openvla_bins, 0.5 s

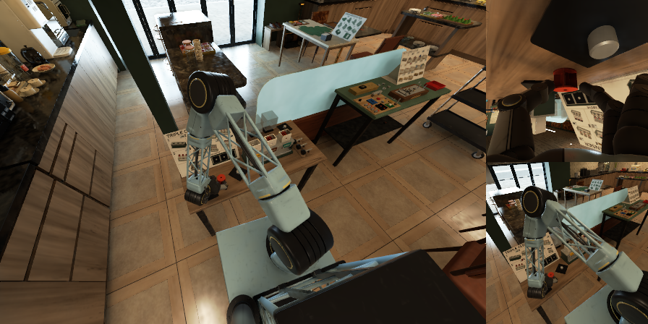R -153 117 1023, 23 -14 96, -92 -36 17, 46, tips 0 -35 176, 30 122 159, 0 34 178, -30 125 157. Base. Camera 938, 0 -60 -80

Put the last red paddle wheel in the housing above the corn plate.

128 136 140 128 128 128 77 128 128 128 128 128 128 128 128 128 128 128 128 128 128 128
